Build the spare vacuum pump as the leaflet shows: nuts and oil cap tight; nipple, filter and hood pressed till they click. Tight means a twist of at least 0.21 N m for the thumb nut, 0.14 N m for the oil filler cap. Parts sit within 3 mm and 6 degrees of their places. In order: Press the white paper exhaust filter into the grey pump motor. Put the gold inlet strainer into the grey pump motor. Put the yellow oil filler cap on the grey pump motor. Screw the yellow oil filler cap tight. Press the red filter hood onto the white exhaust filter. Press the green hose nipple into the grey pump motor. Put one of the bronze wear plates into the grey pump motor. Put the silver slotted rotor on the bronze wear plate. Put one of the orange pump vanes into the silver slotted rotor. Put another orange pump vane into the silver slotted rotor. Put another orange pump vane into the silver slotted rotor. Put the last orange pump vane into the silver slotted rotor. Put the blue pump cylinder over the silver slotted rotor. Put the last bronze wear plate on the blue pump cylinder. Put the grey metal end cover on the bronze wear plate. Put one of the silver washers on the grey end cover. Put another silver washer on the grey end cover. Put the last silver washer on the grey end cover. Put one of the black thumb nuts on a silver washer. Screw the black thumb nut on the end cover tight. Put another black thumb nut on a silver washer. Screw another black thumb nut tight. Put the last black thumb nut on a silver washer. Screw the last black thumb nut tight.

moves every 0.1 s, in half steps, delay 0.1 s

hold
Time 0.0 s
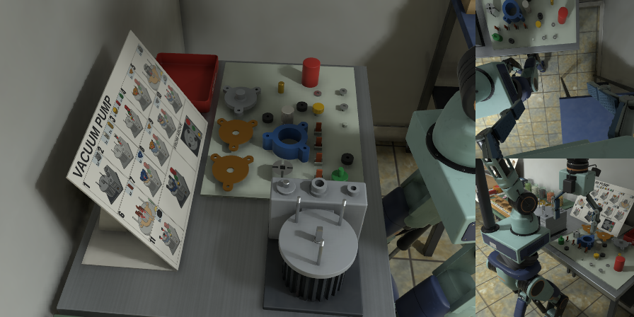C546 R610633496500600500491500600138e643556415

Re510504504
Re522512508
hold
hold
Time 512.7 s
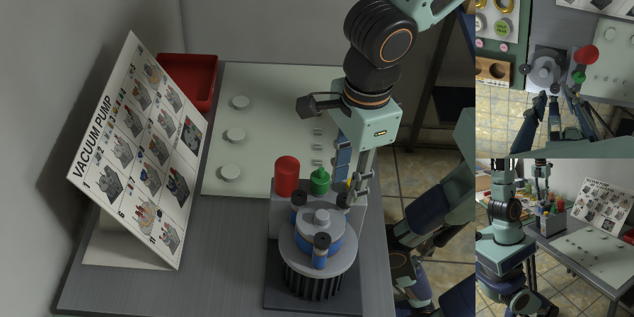C546 R540654380500600500467500594041e614548413

R503422500500500500540
R501418498500500500540
R501420498501500498540
R498428499501500498540
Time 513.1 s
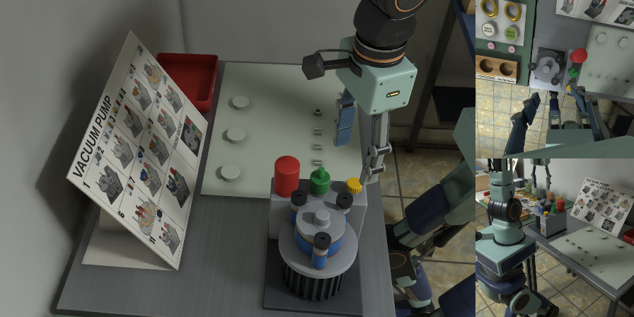C546 R540637380499600500467500594088e620547414

R498438499501500498540
R500450497500500500531
R501460498500500500522
R500474500
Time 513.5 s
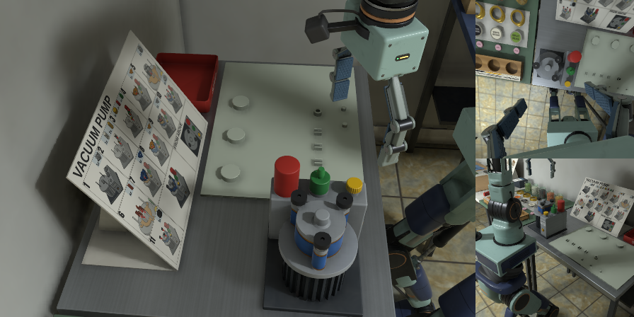C546 R540625380499600500467500594138e621547415

R499482502
hold
hold
hold
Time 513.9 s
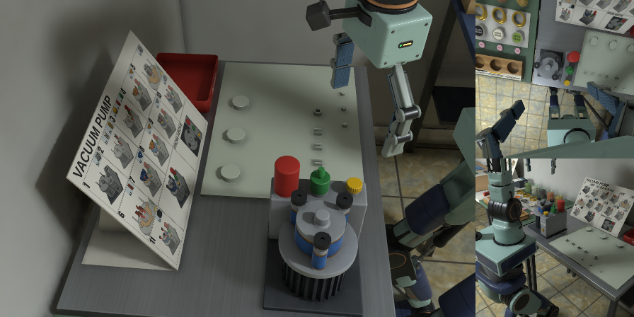C546 R540623380500600500467500594138e621547415

hold
hold
hold
hold
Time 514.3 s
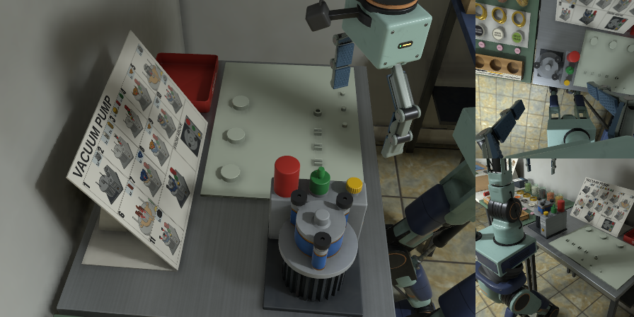C546 R540623380500600500467500594138e621547415

hold
hold
hold
hold
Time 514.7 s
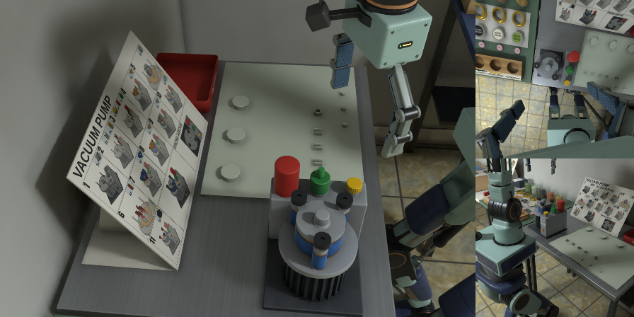C546 R540623380500600500467500594138e621547415

done
